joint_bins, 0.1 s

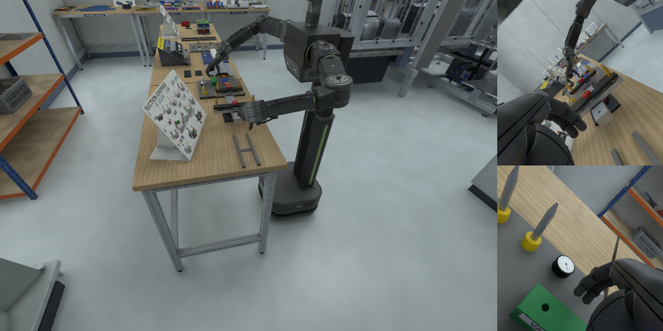R joints 99 83 -124 95 75 -29 22, 495 -474 955, 0 0 -100, 100 0 0, 51, tips 13 7 104, 20 71 105, 5 71 105, -8 33 55, -18 33 50. L joints 82 77 -91 82 147 -81 -94, 445 354 1070, 0 -34 -94, -1 94 -34, 52, tips 13 -7 105, 20 -71 106, 6 -72 105, -9 -34 55, -18 -33 50. Torso joints 805. Base. Camera 655 1177 1595, -19 -71 -67, -97 23 2

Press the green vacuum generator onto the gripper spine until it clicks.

128 128 128 128 128 128 128 162 128 128 128 128 128 128 128 128 128 128 128 128 128 128 128 128 128 128 128 128 128 128 165 128 128 128 128 128 128 128 128 128 128 128 128 128 128 128 128 128 128 128
